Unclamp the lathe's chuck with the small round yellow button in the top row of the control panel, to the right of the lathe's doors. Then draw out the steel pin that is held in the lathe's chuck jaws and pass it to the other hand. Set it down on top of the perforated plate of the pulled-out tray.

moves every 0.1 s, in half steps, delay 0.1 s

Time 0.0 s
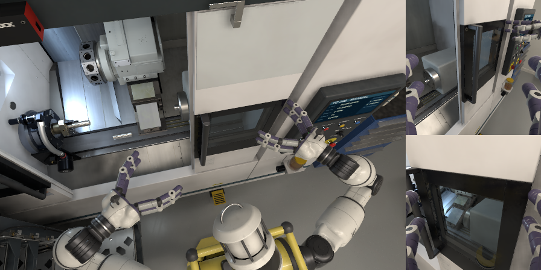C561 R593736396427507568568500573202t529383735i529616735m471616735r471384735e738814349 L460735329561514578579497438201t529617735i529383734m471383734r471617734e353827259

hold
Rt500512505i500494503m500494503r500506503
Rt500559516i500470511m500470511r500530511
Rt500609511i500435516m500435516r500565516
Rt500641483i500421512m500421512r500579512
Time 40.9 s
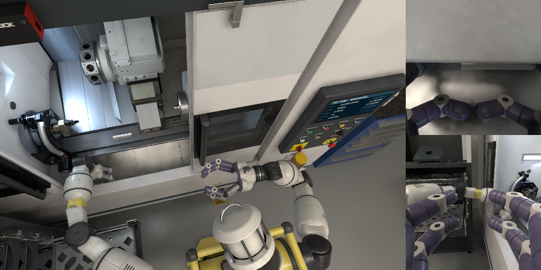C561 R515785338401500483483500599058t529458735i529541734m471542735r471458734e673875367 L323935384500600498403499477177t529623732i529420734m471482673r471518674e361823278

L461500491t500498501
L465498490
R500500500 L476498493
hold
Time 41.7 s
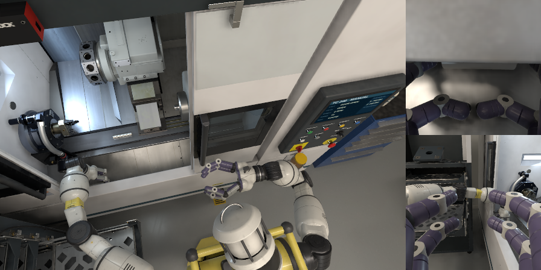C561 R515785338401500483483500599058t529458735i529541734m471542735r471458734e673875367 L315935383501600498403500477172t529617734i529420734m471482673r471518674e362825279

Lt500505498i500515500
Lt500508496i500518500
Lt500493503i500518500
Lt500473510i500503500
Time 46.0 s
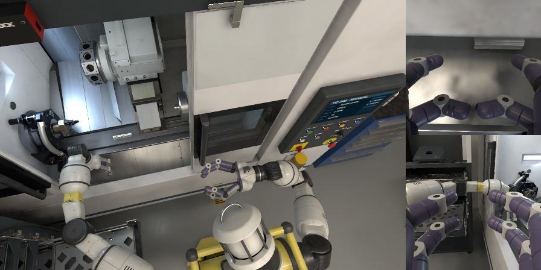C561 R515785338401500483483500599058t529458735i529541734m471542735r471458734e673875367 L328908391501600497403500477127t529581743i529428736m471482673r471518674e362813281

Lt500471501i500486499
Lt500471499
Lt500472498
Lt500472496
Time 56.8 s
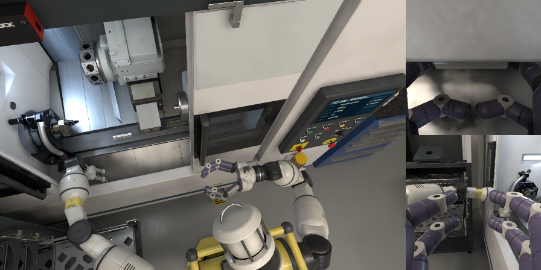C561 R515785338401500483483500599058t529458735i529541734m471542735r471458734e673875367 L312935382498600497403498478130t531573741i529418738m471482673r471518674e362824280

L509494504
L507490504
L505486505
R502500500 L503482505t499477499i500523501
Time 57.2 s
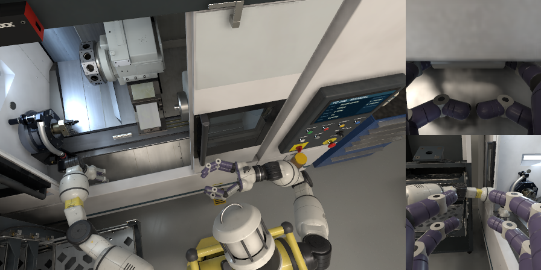C561 R515785338401500483483500599058t529458735i529541734m471542735r471458734e673875367 L313934382499600498403499477130t531567742i529412737m471482673r471518674e362824280

L501478506t499477499i500525501
L501476504t499477499
L501476504t500477499i500527501
L501470504t500476499
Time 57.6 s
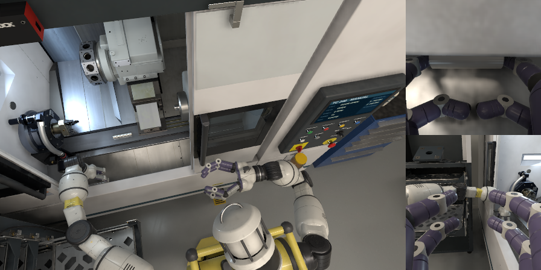C561 R515785338401500483483500599058t529458735i529541734m471542735r471458734e673875367 L313932384500600499403500477129t530565743i529410737m471482673r471518674e362823280

L501472504t500476499
L502476501
L502484501
hold
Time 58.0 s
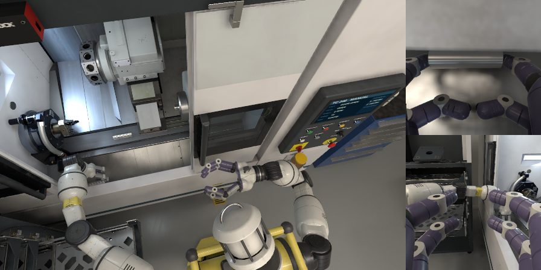C561 R515785338401500483483500599058t529458735i529541734m471542735r471458734e673875367 L314928384500600499403500477129t530564744i529409737m471482673r471518674e362821280

L502490500
hold
L500490498497500497500
hold
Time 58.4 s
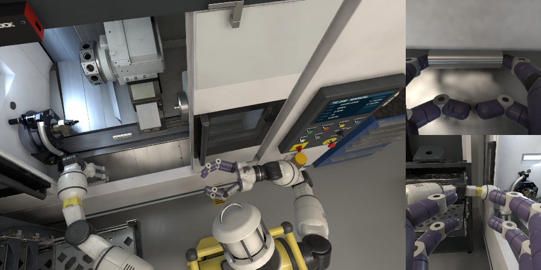C561 R515785338401500483483500599058t529458735i529541734m471542735r471458734e673875367 L314927384500600499403500477129t530564744i529409737m471482673r471518674e362821280

L502492500
R500502498 L502492500498500499500
R493508496496502499500 L509486502
R486516493490502500500 L518482506
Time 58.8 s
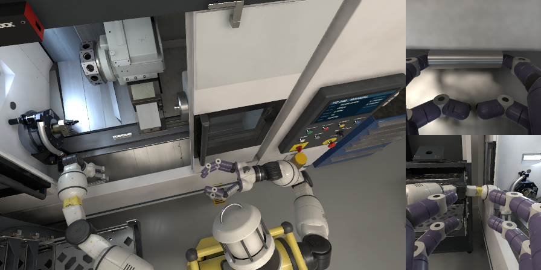C561 R515785338401500483483500599058t529458735i529541734m471542735r471458734e673875367 L314927384500600498403500477129t530564744i529409737m471482673r471518674e362821280

R479526490484502502500 L525472509
R473534490480502501500 L531466511
R469536491478502501500 L538456514
R471536490478502501500 L540446515
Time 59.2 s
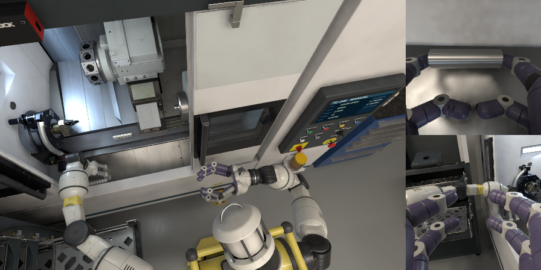C561 R509791336401498484484514598058t529458735i529541734m471542735r471458734e669881364 L320923387500600499403500477129t530564744i529409737m471482673r471518674e361819279

R471536490477502499500 L543432517
R469536491477502499500 L549420517497502495500
R470536493480502501500 L552412511500510492500
R470536495479502499500 L558410503506520488500
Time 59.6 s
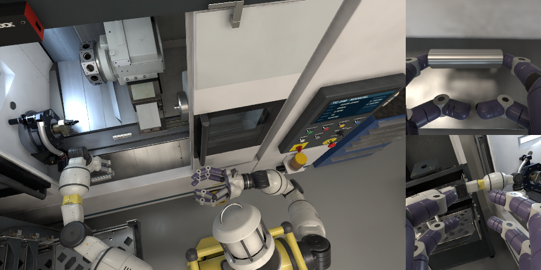C561 R503798335401495486485529595058t529458735i529541734m471542735r471458734e662892357 L328911390500600499403500477129t530564744i529409737m471482673r471518674e360813278

R468536493477502499500 L558412495509526486500
R466534496477504499500 L558420493510530483500
R467538497479504499500 L557426491510532481500
R469536497480502501500 L555432489510530481500e488484466
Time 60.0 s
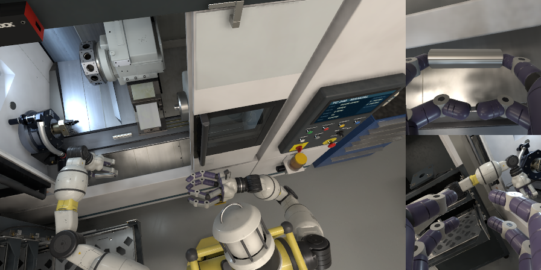C561 R494807334401493488487547587058t529458735i529541734m471542735r471458734e655902349 L343892390507599507400507499129t530564744i529409737m471482673r471518674e355808268

R467536499478504501500 L553436488510532481500e488488464
R465534498477504499500e464542449 L552440486510532483500e488494468
R465536498479502499500e459542456 L551446482510532483500e488496468
R464540502479502499500e461542454 L553454480510532481500e491502469
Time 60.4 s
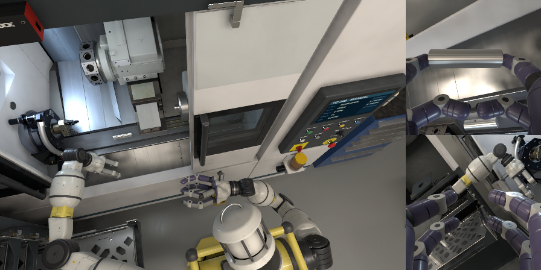C561 R487815333401491491488561578058t529458735i529541734m471542735r471458734e648910338 L355880387519597514404515524129t530564744i529409737m471482673r471518674e352805259

R464532504478504501500e466534448 L553452480510532481500e491500471
R467534501479504499500e468530450 L552454476509532484500e492500475
R466538504477504499500 L554458475510532483500e494502473
R462536505478502501500 L551462474510532483500
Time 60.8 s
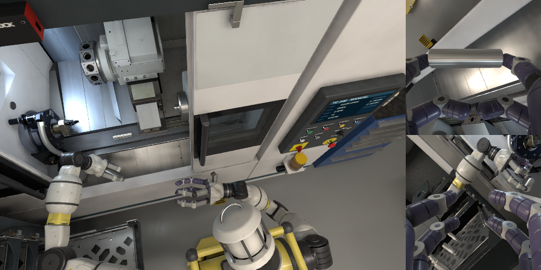C561 R479823335401490494489573567058t529458735i529541734m471542735r471458734e641918327 L367871383531593518415519549129t530564744i529409737m471482673r471518674e349806251

R462536505479502499500 L553464471510532483500
R464534506479504499500 L553464473509532484500
R463536509477504499500 L555464471509532484500
R463534509477504499500 L553466471511530485500
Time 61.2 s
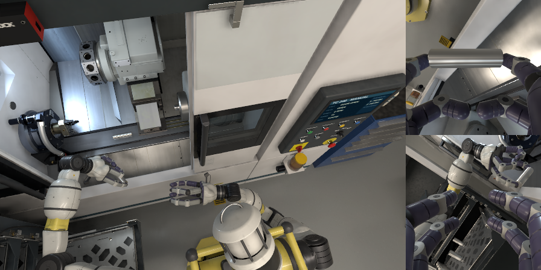C561 R470831336401489497489584554058t529458735i529541734m471542735r471458734e634923317 L380865377544588518432521570129t531564744i529409737m471482673r471518674e348807245

R463536510479504499500 L555468471511532485500
R461536509479504499500 L554468469510532483500
R461536511478504501500 L554468469509532484500
R461536511477504499500 L554470467509532486500
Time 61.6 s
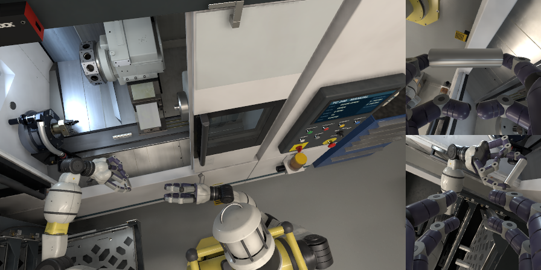C561 R462838338401489500490591541058t529458735i529541734m471542735r471458734e627927307 L391859371555582515449518584129t531564744i529409737m471482673r471518674e347808241

R462534513477504499500 L554472469511532485500
R460534515479504499500 L554472469511532485500
R458536516479504499500 L556472469509532486500e501500504
R460536515477504499500 L554472469509532486500
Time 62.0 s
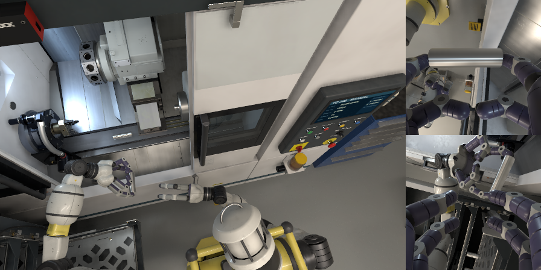C561 R452847342401490503491597522058t529458735i529541734m471542735r471458734e619929299 L405853362566575508476511596129t531564744i529409737m471482673r471518674e347810240

R460534515477504499500 L551474472509530488500
R459532518479504499500 L546478475507526488500
R465530516482502500500 L536480479506522490500
R472524513485502499500 L531482483504518491500
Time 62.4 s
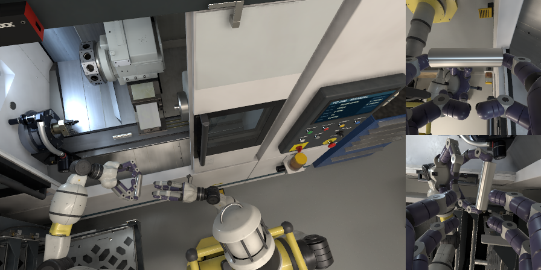C561 R444854345401491506491599508058t529458735i529541734m471542735r471458734e612928292 L415850357572570500495505600129t531564744i529409737m471482673r471518674e347811240

R482518510489504498500 L524486486503512493500
R487510507493504497500 L516490490501510496500
R495504503496502499500
L502494500
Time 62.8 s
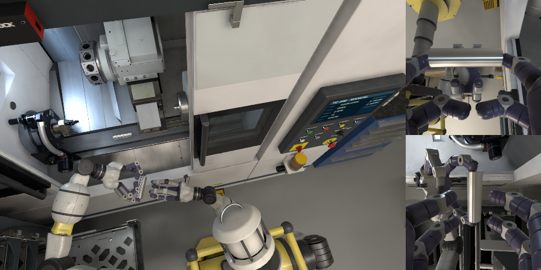C561 R439858348401491508491600499058t529458735i529541734m471542735r471458734e607928288 L421847353574567495507500600129t531563744i529408737m471482673r471518674e347812242

R500500500
L498494500500500500500
hold
hold
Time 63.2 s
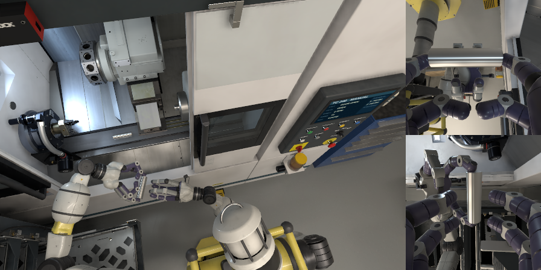C561 R439858348401491508491600498058t529458735i529541734m471542735r471458734e607928288 L421847353575566495507500600129t531564744i529409737m471482673r471518674e347812242

R489498498
R473498500
R455498502e470488513 L500494498499500502500
R447500502e477484534
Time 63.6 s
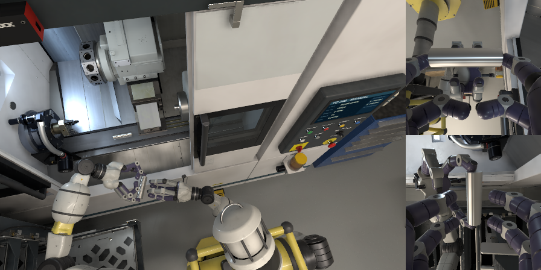C561 R435858348401491508491600498058t529458735i529541734m471542735r471458734e605927288 L421847353575566495507500600129t531564744i529409737m471482673r471518674e347812242

R449498502498502500500e477484534
R458496504e473486516 L498494500
R469498501e474490502 L498494500500500500500
R482498500e482492500
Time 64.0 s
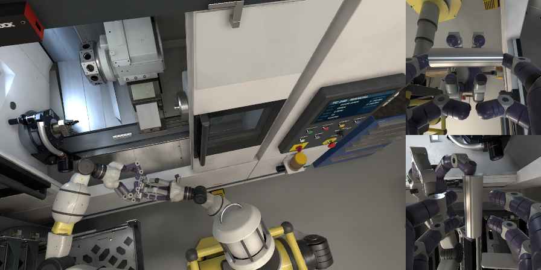C561 R424858349401491509491600497058t529458735i529541734m471542735r471458734e599924294 L421847353574567495507500600129t531563744i529408737m471482673r471518674e347812242

R492500502e491496498
Re495498497
hold
hold
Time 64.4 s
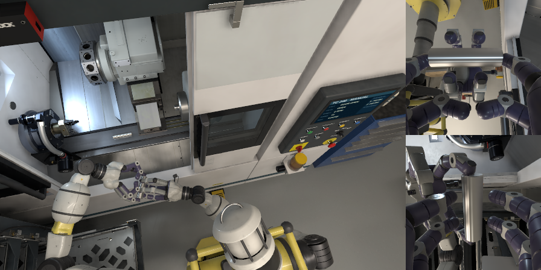C561 R422858349401491509491600497058t529458735i529541734m471542735r471458734e597923295 L421847353574567495507500600129t531564744i529408737m471482673r471518674e347812242

hold
Rt500506500i500494500m500494500r500505500
Rt500512500i500488500m500488500r500511500
Rt500512500i500488500m500488500r500511500
Rt500511500i500489500m500489500r500511500
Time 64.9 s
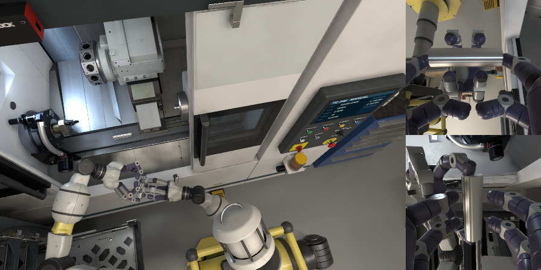C561 R422858349401491509491600497051t529461735i529538734m471539735r471460734e597923294 L421847353574567495507500600129t531564744i529408737m471482673r471518674e347812242

Rt500501500i500495500m500494500r500504500
Rt500502499i500498499m500498499r500501500
Rt500512495i500483493m500483493r500515494
Rt500524490i500468486m500468486r500531487
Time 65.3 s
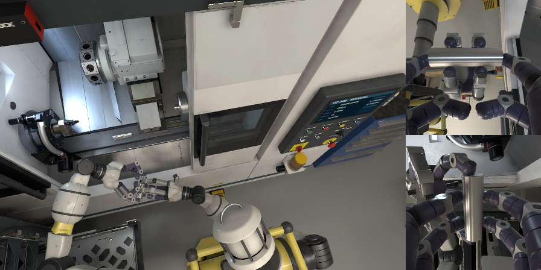C561 R422858349401491509491600497035t529469735i529530735m471530735r471469735e597923294 L421847353574567495507500600129t531563744i529408737m471482673r471518674e347812242

Rt500532486i500457480m500457480r500543480
Ri500458481
Rr500541482
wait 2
Lt497531497i500493500
Lt495533497i500492500
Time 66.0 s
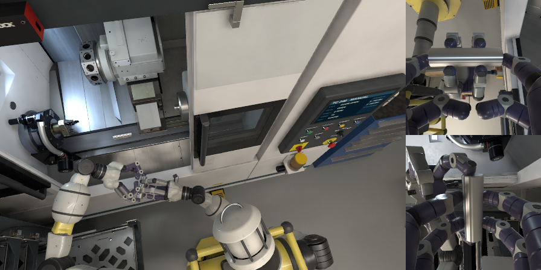C561 R422858349401491509491600497031t529472734i529528734m471528734r471471733e597923294 L421847353574567495507500600129t531564744i529408737m471482673r471518674e347812242

Lt495535496i500490499
L502506500t500523494i500490498
L504508499500500500500t502517494
Lt503514494i500497499
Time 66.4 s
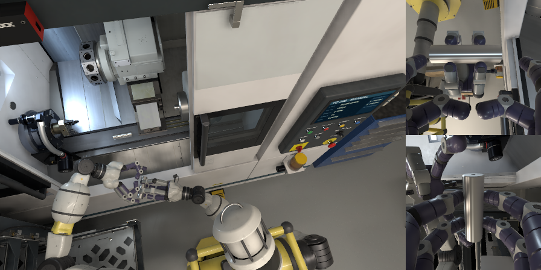C561 R422858349401492509491600497030t530473734i529529734m471528734r471472733e597923294 L421847353574567495507500600181t527605739i529398736m471482673r471518674e347811242

L500500498t502507497
hold
hold
Lt500499500
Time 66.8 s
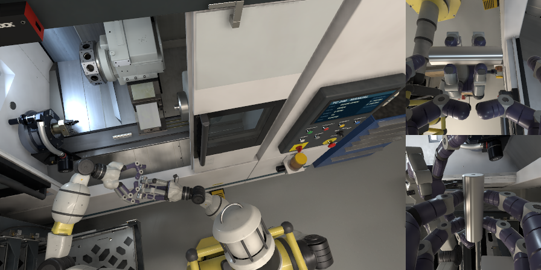C561 R422858349401492509491600497030t530473734i529529734m471528734r471472733e597923294 L421847353574567495507500600193t530615735i529396735m471482673r471518674e347812242

Li500500499
hold
L500498500
L492490500
L480480501
L466466502
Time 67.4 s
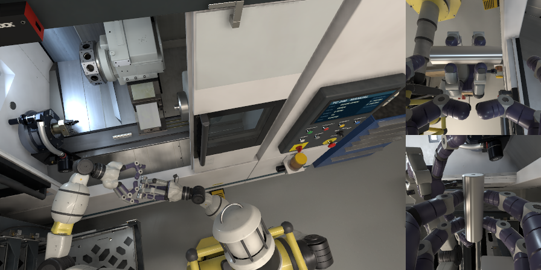C561 R422858349401491509491600497030t530473734i529529734m471528734r471472733e597923294 L420846353574567495507500600192t530614735i529396734m471482673r471518674e347811242

R501494498 L458452504
R507494494504498501500 L451440503
R514492491511498502500e509500512 L451434503e504474516
R523492484517498502500e533506525 L454428505
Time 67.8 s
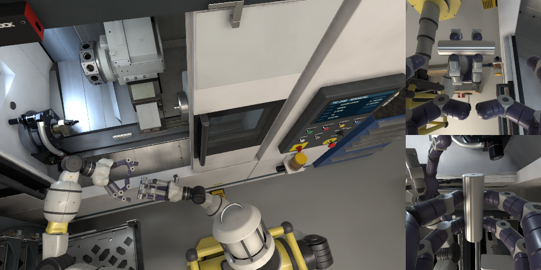C561 R423858348401491508491600500030t530473734i529529734m471529734r471472733e598923295 L410835354575566496506500600192t530614735i529396734m471482673r471518674e347809243

R529492475523496503500e551506544 L459428501
R536488471530494503500e559504550 L468436503
R541488464533492503500e565500559 L476444502
R538482460533492503500e566494563 L486460501
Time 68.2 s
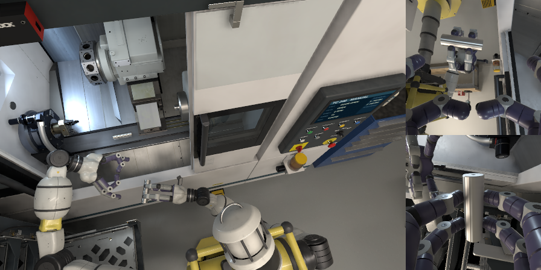C561 R430856342401489504490598519030t529473734i529529734m471528734r471472733e607925301 L401820355575566496506500600192t530614735i529396734m471482673r471518674e348803247

R537484455536492504500e564490565 L490470500
R534486453536492504500
R532490452536492504500 L500496500
R527490449536490504500
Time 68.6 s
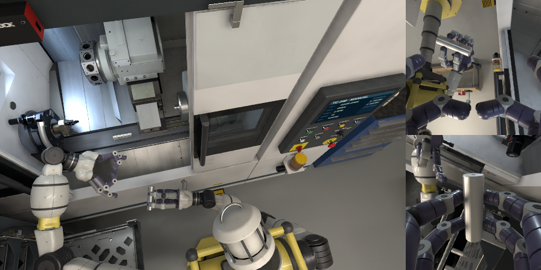C561 R438854332401488497487589543030t529473734i529529734m471528734r471472733e620924311 L399815355574567495506500600192t530614735i529396734m471482673r471518674e349801249

R526488445536490504500t500528488i500457480m500457480r500539482
R523490441534492504500
R521490440534492504500
R516492437533492503500
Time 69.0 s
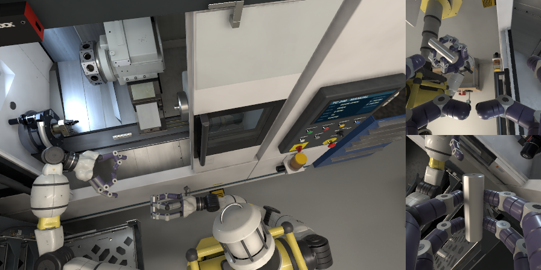C561 R443853321401487490484576563030t529472734i529529734m471528734r471472733e629921320 L399815355574567495507500600192t530614735i529396734m471482673r471518674e349801249

R515490433535490502500
R510492428535490502500
R508492426534492504500
R500494422534492504500
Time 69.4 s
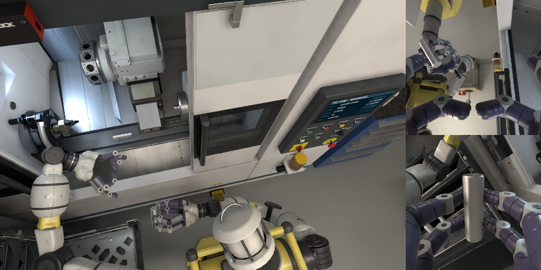C561 R447852304402490481479554581030t529472734i529528734m471528734r471472733e632918326 L399815355574567495507500600192t530614735i529396734m471482673r471518674e349801249

R494496419535492502500e481478533
R482494420533492503500e466476530
R471496420533490503500e452478523
R457500420531492503500e439478518
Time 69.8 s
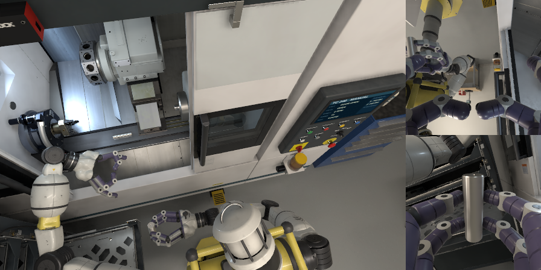C561 R444852286403494475474530592030t529472734i529528734m471528734r471472733e627916329 L399815355574567495507500600192t530614735i529396734m471482673r471518674e349801250

R443502423531492503500e425474513
R431504432527494500500e417474505
R422506440521494501500
R423506452515496501500
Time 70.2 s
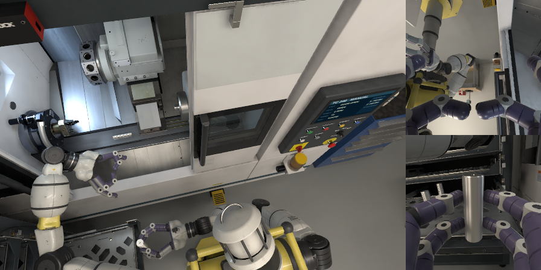C561 R430854269405499470470508595030t529472734i529528734m471528734r471472733e611912329 L399815355574567495507500600192t530614735i529396734m471482673r471518674e349801250

R433504468510498500500
R448500479508498500500
R462500488
R480498494
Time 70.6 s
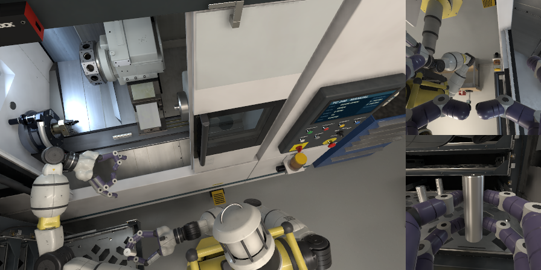C561 R416856262405501468468500595030t529472734i529528734m471528734r471472733e596907328 L399815355574567495507500600192t530614735i529396734m471482673r471518674e349801250

hold
hold
hold
hold
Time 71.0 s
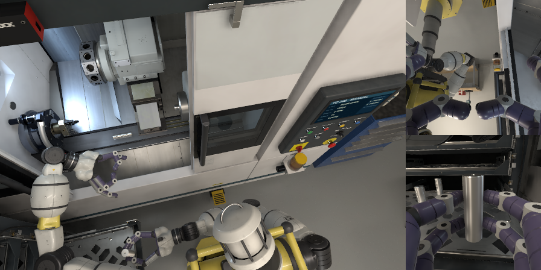C561 R415856261405501468468501595030t529472734i529528734m471528734r471472733e594906327 L399815355574567495507500600192t530614735i529396734m471482673r471518674e349801249

R500496500
R493500497
R482506494
R475516491
R475528491
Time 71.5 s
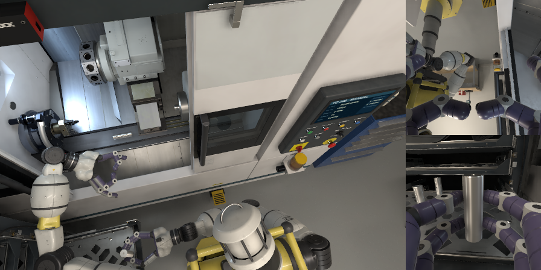C561 R412858260405501468468501595030t529472734i529528734m471528734r471472733e593906327 L399815355574567495507500600192t530614735i529396734m471482673r471518674e349801249

R482530494
R491524496
R498518499
R502514500e508510490
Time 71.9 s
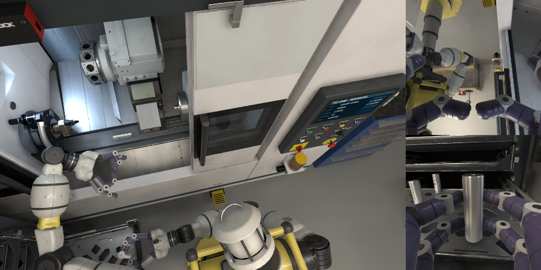C561 R409865259405500468468501595030t529472734i529528734m471528734r471472733e591907324 L399815355574567495507500600192t530614735i529396734m471482673r471518674e349801249

R502510501e507514484
R500506502e504514483
R500506500e503510487
hold
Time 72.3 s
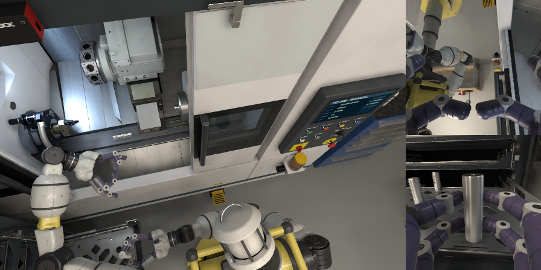C561 R409867259405500468468500595030t529472734i529528734m471528734r471472733e593909321 L399815355574567495507500600192t530614735i529396734m471482673r471518674e349801249

hold
Rt500522492i500467486m500467486r500531488
R500502502t500507498i500488497m500488497r500511497
Rt500499500i500501500m500501500r500499500
Rt500497500i500503500m500503500r500497500
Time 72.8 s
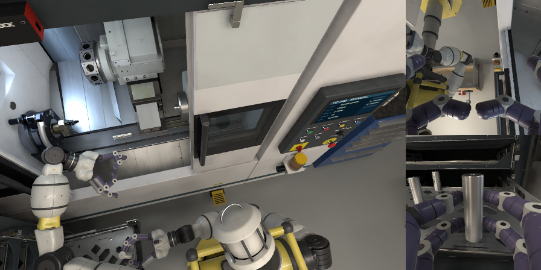C561 R409867259405501468468500595031t529471734i529528734m471528734r471471734e593910321 L399815355574567495507500600192t530614735i529396734m471482673r471518674e349801249

R509500504t500496500i500505500m500505500r500496500
R525500509t500485500i500516500m500516500r500485500
R545498516t500485500r500485500
R560494521t500490500i500510500m500510500r500490500
